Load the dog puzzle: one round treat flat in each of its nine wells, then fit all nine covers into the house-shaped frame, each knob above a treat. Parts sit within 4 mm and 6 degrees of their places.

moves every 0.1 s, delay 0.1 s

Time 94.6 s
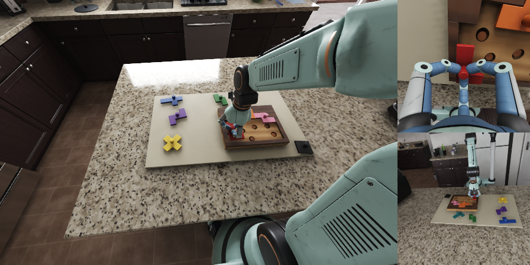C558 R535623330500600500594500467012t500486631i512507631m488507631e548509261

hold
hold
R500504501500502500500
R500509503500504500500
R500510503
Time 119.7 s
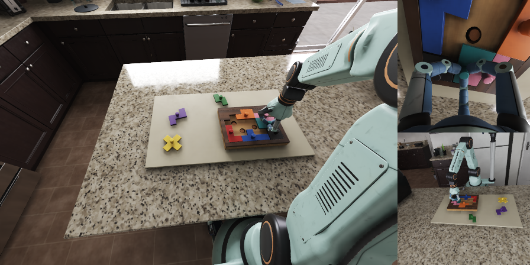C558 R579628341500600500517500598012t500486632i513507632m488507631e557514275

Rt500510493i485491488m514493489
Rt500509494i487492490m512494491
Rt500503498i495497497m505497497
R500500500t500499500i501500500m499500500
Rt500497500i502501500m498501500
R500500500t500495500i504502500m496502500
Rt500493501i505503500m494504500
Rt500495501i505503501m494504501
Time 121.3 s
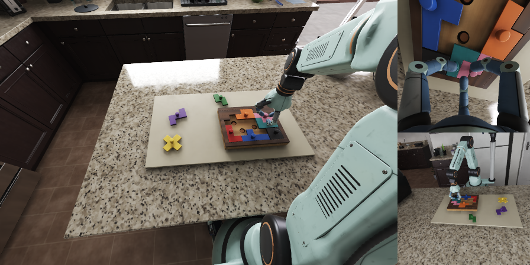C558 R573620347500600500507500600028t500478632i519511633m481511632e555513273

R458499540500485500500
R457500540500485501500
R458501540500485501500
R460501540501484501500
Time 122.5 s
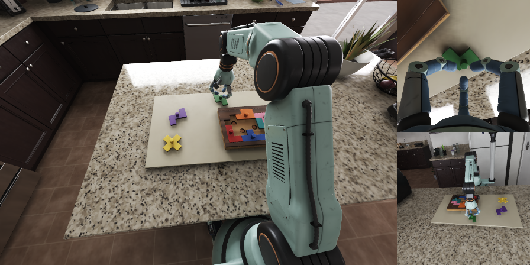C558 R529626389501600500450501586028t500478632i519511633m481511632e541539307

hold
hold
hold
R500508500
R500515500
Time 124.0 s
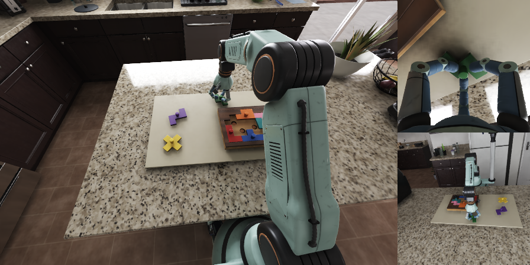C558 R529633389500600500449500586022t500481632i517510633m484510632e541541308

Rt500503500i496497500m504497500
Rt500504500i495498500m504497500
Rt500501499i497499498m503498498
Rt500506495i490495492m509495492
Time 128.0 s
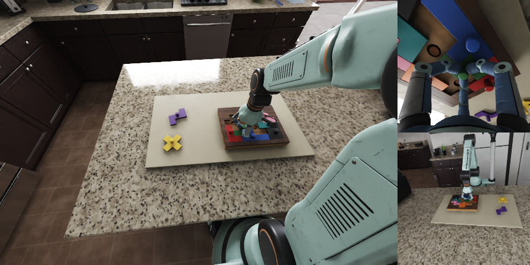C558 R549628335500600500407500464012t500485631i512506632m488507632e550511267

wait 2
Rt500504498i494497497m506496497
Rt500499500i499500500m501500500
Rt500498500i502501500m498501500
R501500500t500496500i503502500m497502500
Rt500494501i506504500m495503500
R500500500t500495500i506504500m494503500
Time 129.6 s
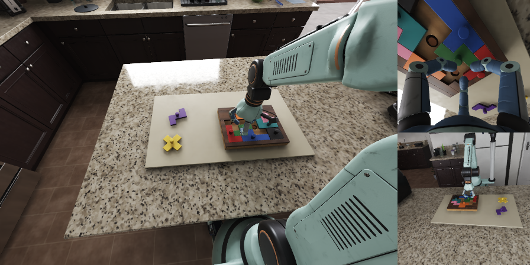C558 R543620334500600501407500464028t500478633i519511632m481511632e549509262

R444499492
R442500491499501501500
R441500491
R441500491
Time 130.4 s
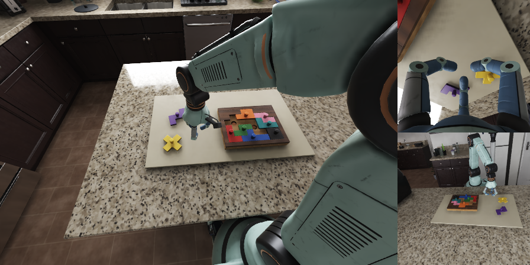C558 R494618327501600500406501465028t500478633i519511632m481511632e539511267

R451508492
R460515494
R475518496
R488518497
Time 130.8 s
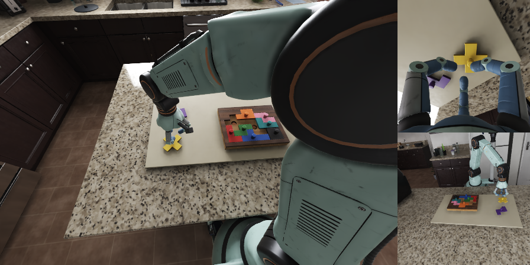C558 R473622323501600500406501465028t500478633i519511632m481511632e528516272

R497511498
hold
hold
R500500500
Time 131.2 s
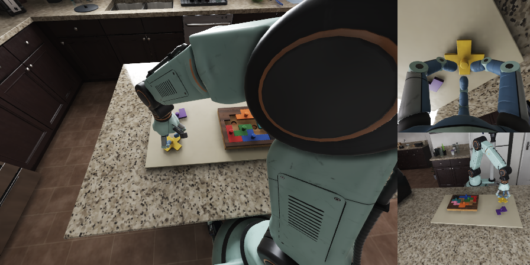C558 R470626322500600500406500465028t500478633i519511632m481511632e525517274

R500502500
R500508499
R501513498
R501515499
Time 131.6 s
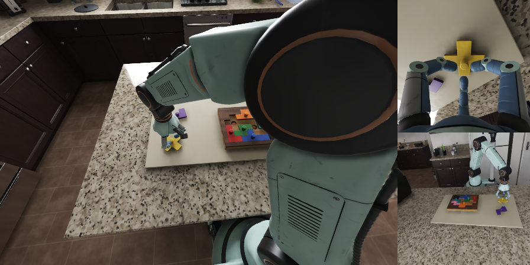C558 R470628322500600500406500465028t500478633i519511632m481511632e525518274

R500513499
R500508500
hold
R500500500
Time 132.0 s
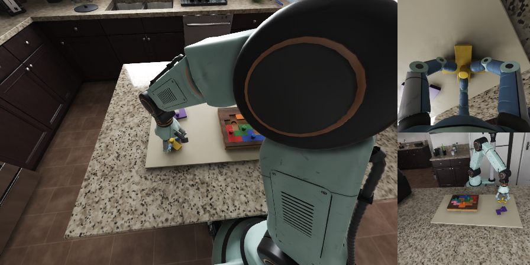C558 R470633322500600500406500465028t500478633i519511632m481511632e523519276

hold
Rt500505500i496498501m504498501
hold
R500501500t500505500i496498500m504497500
Rt500504500i495497500m505497500
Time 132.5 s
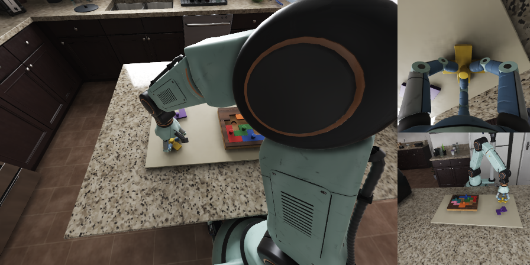C558 R470633322500600500406500465022t500481633i517510633m484510633e523519276

Rt500504500i495497500
Rt500504500i495497500m505497500
Rt500502498i496498497m504498497
Rt500506494i490494491m510494491
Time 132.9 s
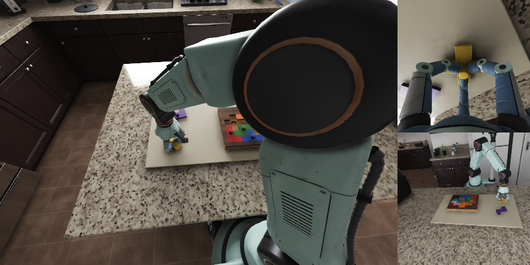C558 R470633322500600500406500465014t500485634i513508634m487508634e523519276

R500499500t500511491i484491486m516491486
R500492500500501500500t500512491i483491486m517490486
R501484500500502500500m516491488
R506475502500505500500t500511493i484491488
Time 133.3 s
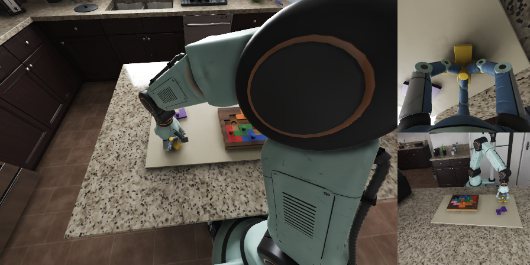C558 R470631322500600500406500466012t500486631i512507632m488506631e524519275

R513469506500509500500
R528470511500512500500
R541476514500514500500
R549484516499516499500
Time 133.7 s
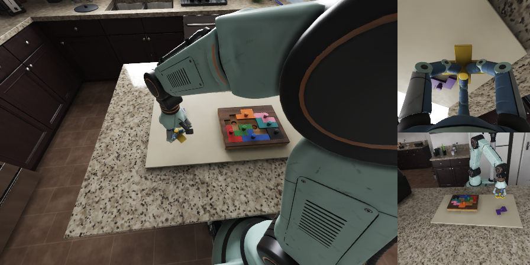C558 R479619325499600501402499480012t500486631i512507632m488506631e531515271

R551491517499516499500
R552496516500516499500
R551500515500515499500
R552501518500515499500
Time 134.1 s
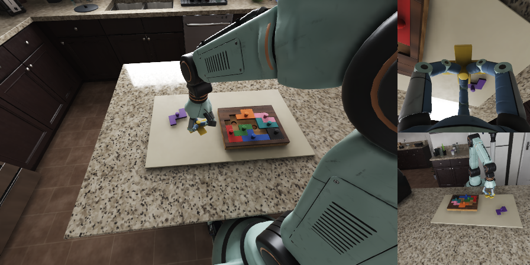C558 R502615332499600500400499504012t500486631i512507632m488506631e540511267

R552501520500516499500
R553501519500516499500
R552501518501515499500
R546501516501514499500
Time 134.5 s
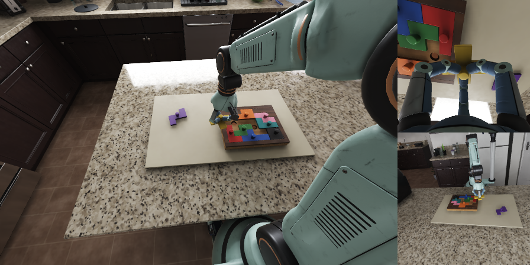C558 R525615340499600500404499528012t500486631i512507632m488507631e545511267

R539503513500512499500
R527508509500509499500
R515511505500506499500
R506508502
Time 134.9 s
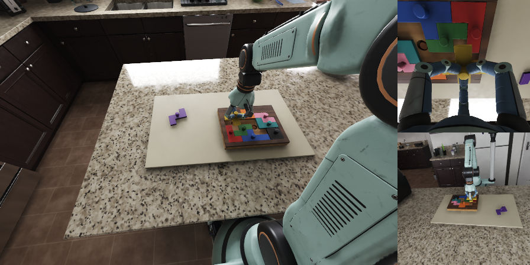C558 R539618345499600500410500543012t500486631i512507632m488506631e548512270

hold
hold
hold
R501504500
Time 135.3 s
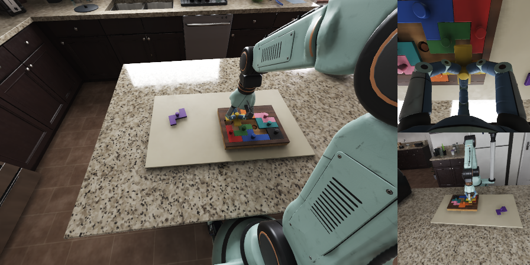C558 R540619346500600500410500544012t500486631i512507632m488506631e548512271

R501508499500501500500
R501511500
R501512500
R500512500
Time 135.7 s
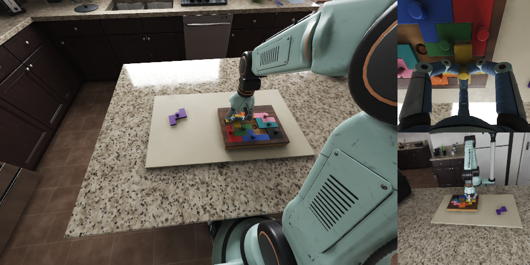C558 R541623346500600500411500545012t500486631i512507632m488506631e548513273

R500510499
R500509499
R500507500
R500505500
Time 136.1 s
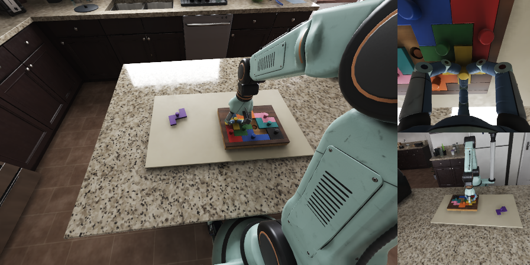C558 R541627345500600500411500545012t500486631i512507632m488506631e548514275

R499504500
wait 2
Rt500508495i488493491m512493492
R500500500t500503498i495497497m504497497
Rt500499500i501500500m499500500
Rt500497500i502501500m498502500
Rt500495500i504502500m496502500
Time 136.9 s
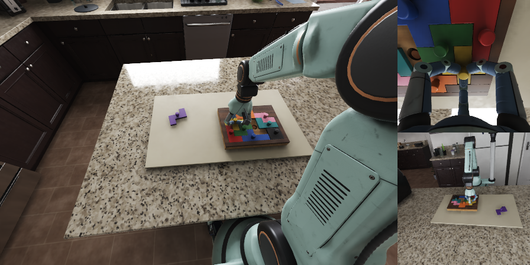C558 R541628345500600500411500545014t500485632i513507632m487507632e548514276

Rt500493501i506504500m494504500
Rt500496501
R500499500i503502501m497502501
R500492500
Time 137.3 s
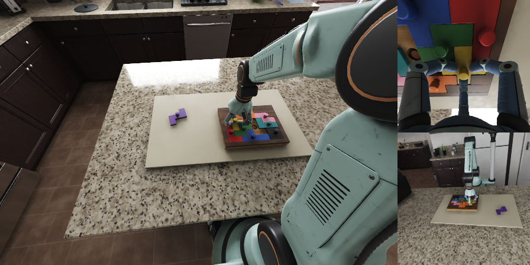C558 R541628345500600500411500545027t500478632i518510632m482510632e548514276

R498484500
R487480502
R474481505
R459488508
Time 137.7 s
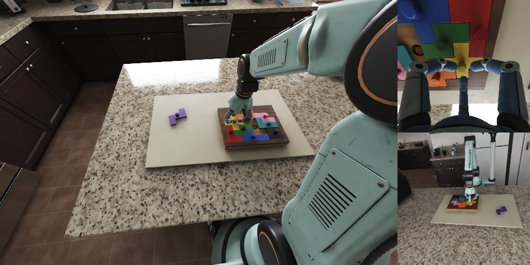C558 R538622346500600500411500545028t500478633i520511633m481511633e547513273

R449495510500499500500
R445499512
R444500513
R442501513
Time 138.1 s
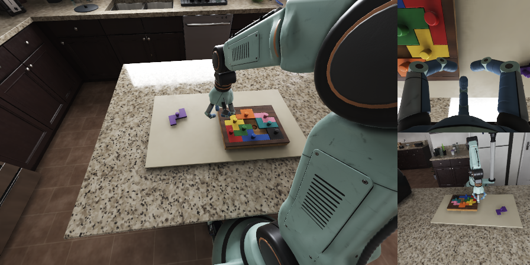C558 R518619350501600500410501544028t500478633i520511633m481511633e542515277

R441501512
R441501512500499501500
R443502512
R450507511
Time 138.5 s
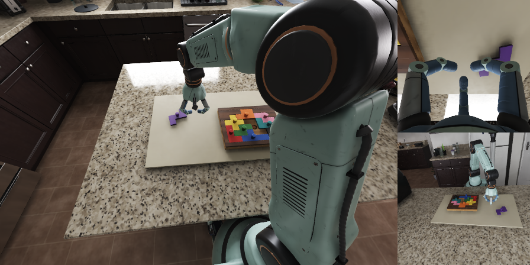C558 R491619355501600500410501544028t500478633i520511633m481511633e530523286

R458511508
R473515506
R487516504501499501500
R496510502
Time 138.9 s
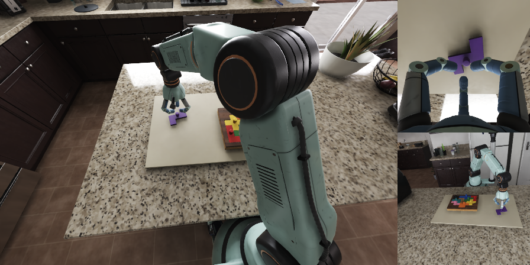C558 R474624359501600499410501544028t500478633i520511633m481511633e520531292

R500504500
hold
hold
R500507500
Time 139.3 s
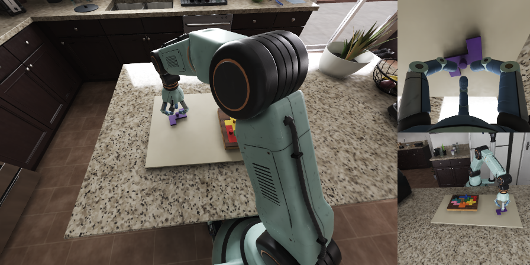C558 R472626359500600500410500543028t500478633i520511633m481511633e519532293

R501514500
R501516500
R501513500
R500507500
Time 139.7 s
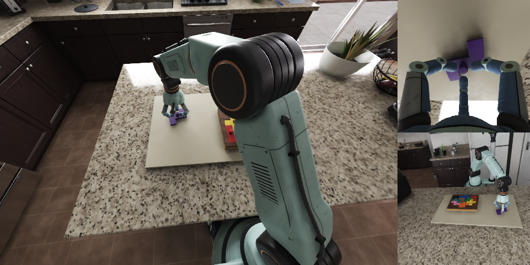C558 R473631359500600500410500543028t500478633i520511633m481511633e519534294

hold
hold
R500500500
Rt500506500i495498500m504498500
R500501500
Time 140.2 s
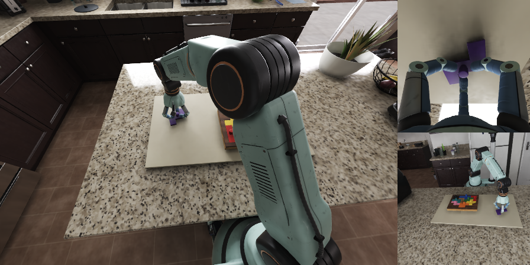C558 R473633359500600500410500543028t500479633i519511633m481511633e519534295

R500502500t500505500i495497500m505498500
Rt500504500i495497500m505498500
Rt500504500i495497500m504497500
Rt500499500i500500499m504497500
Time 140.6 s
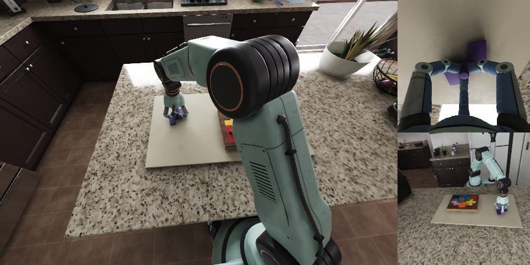C558 R473633359500600500410500543015t500485633i514508633m486508633e518534295

Rt500503497i493496495m506496495
Rt500508494i487493490m512493490
R500499500t500509493i487493490
R501492500t500508494i488493491
R502484500500499500500t500508495i489493492
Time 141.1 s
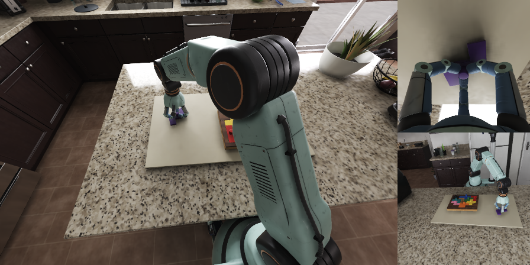C558 R473633359500600500410500543012t500486632i512507632m488507632e518534295

R506476499500494500500
R512470497500488500500
R525470494500484500500
R537475492499481500500
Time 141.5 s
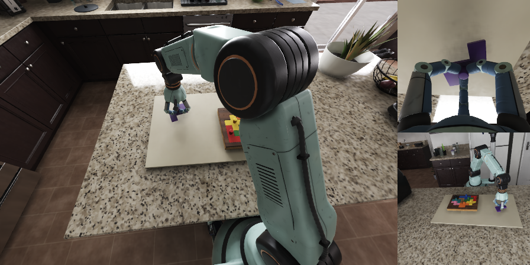C558 R476623359500600501406500534012t500486631i512507632m488507632e522530292

R547483490499480500500i488493492m511494492
R550490489500481500500t500510494i487492490m513493490
R551495488500480499500t500511493i485491489m514492489
R550499488500480499500i484491488m515492488
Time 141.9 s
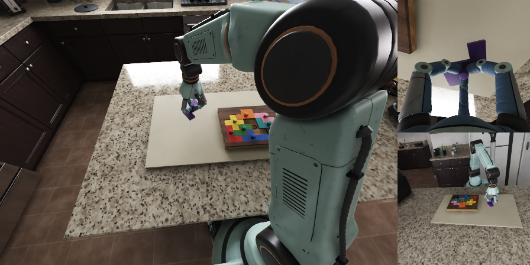C558 R495615355499600500400499505012t500486631i512507632m488507632e533520283

R551501490500480499500
R552500491500480499500
R551500490499480499500
R550500489499480499500
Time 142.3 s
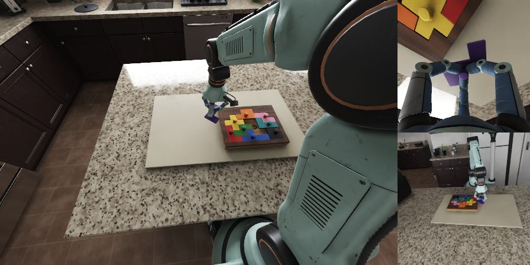C558 R517615350499600501403499474012t500486631i512507632m488507631e542515275

R551500490500480499500
R552499491500480499500
R551499490500480499500
R551501489500480499500
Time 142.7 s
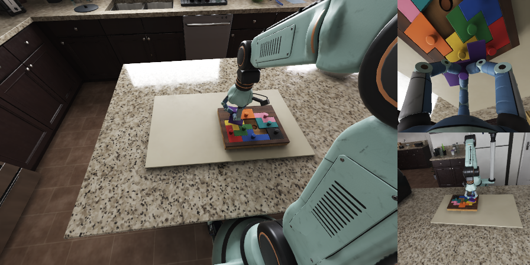C558 R540615346499600500415499447012t500486631i512507632m488507631e548511269

R545502489500482499500
R536504491500485499500
R525507495500489499500
R514509497500492499500t500511492i485490488m515491488
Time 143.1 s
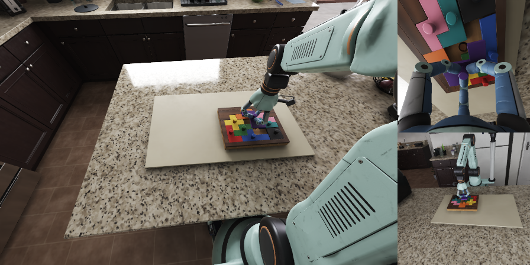C558 R560616341499600500433500426012t500486631i512507632m488507631e552510266

R505507499t500510493i487491490m513492490
Rt500507495i490493493m510494493
R500500500
Rt500508495
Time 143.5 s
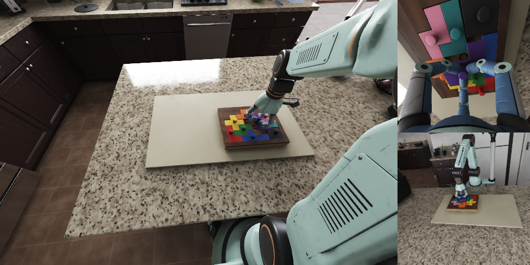C558 R563619340500600500439500421012t500486631i512507632m488507631e552511267

hold
R500504499
R500508499500501500500
R500511499500502500500
R501511499
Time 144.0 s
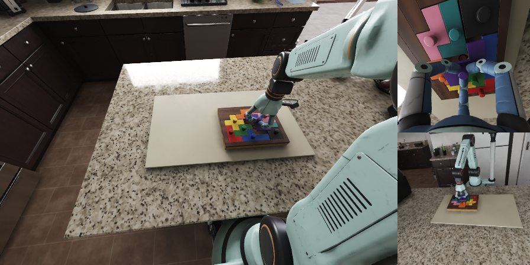C558 R564621340500600500438500422012t500486632i512506632m488507631e552511268

R501511499
R500510500
R499509501
R499507501
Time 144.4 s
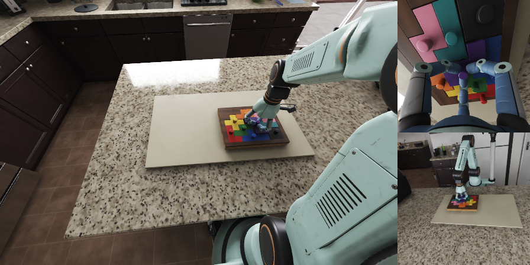C558 R564625340500600500437500422012t500486632i512506632m488507631e553512270

R500505500
R500503499
R500502499
hold
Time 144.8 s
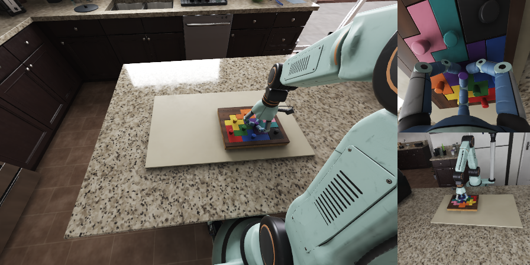C558 R564628340500600500437500422012t500486632i512506632m488507631e553512271

hold
R500500500t500504498i495496497m505496497
Rt500500501i499500500m501500500
Rt500498500i502501500m498501500
R500500500t500496500i503502500m497502500
Rt500494500i506503500m494503500
Rt500494500i506504500m494503500
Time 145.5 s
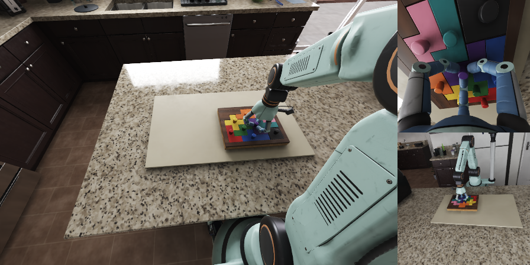C558 R564628340500600500437500422019t500482632i515508632m485508632e553512271

Rt500497500i503502500m496502500
R500499500i501501500
R500492500
R501484499
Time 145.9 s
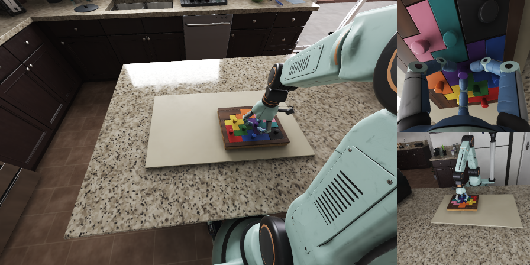C558 R564627340500600500437500422028t500478632i519511632m481511632e553512271

R501475499
R501468499
R501471500
R500479501
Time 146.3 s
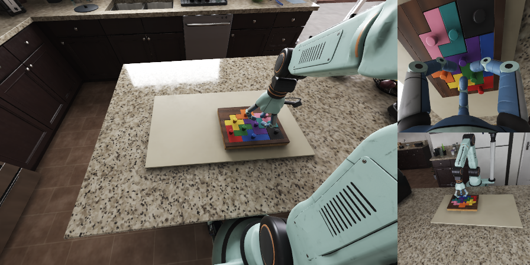C558 R564616339500600501437501422028t500478632i519511632m481511632e552510265

R500490501
R500497500
hold
hold
R495494495t500490501i510506503m490506503
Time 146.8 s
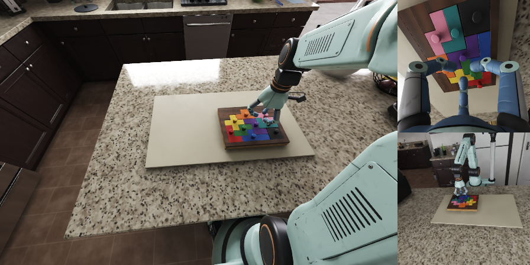C558 R564612339500600500437500422028t500478632i519511632m481511632e552509263

R490488489t500486508i520512514m481511514
R485481483t500471514i528517514m472516514
R482477479t500466512i533519509m468519509
R479472476t500463506i533519502m467520502
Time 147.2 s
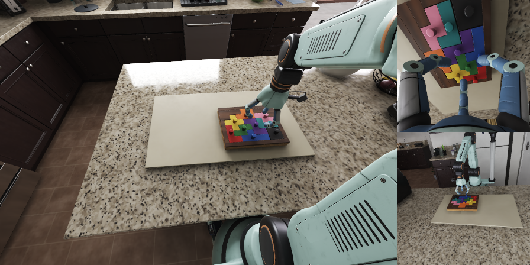C558 R560607335500600501437501422068t500461641i538522645m463521644e551507256

R477470474t500471501
R479472475t500482499
R483477479t500493499m496502499
R487484484t500498499m499500500
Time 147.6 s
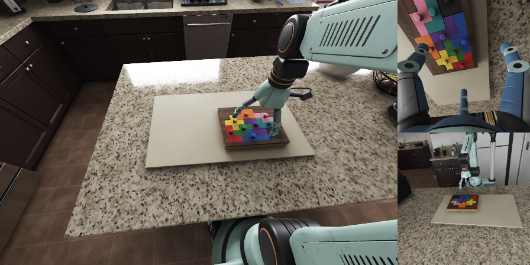C558 R551594324500600501437501422142t500420647i570540647m430541647e550505241

R490489489
R495494495
Rt500499500
R500500500
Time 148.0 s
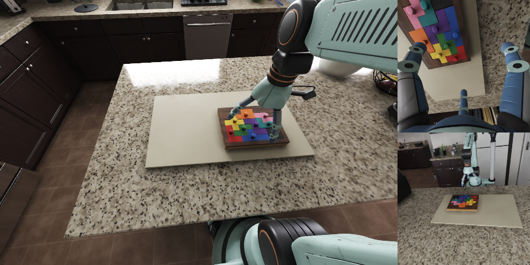C558 R546589319500600501437501422142t500419646i571541647m429541646e551505235

hold
hold
hold
hold
